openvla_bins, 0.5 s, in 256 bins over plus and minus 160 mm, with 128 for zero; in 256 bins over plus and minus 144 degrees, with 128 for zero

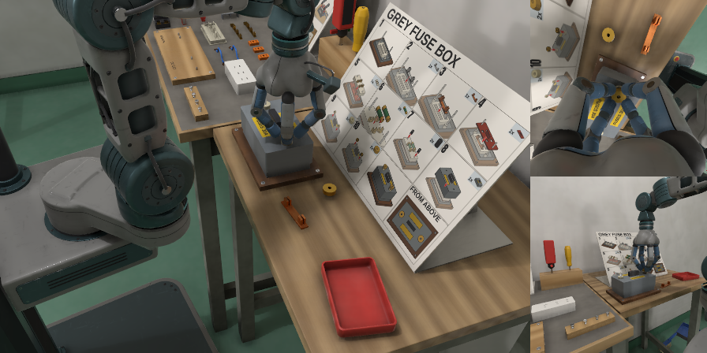R 41 -86 907, 0 76 65, -100 -4 5, 21, tips 0 -20 156, 20 0 157, 0 20 157, -20 0 156. Base. Camera 633, 0 -76 -65

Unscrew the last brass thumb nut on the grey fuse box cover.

128 125 126 128 167 161 43 128 125 130 132 128 129 128 132 128 125 128 130 128 128 128
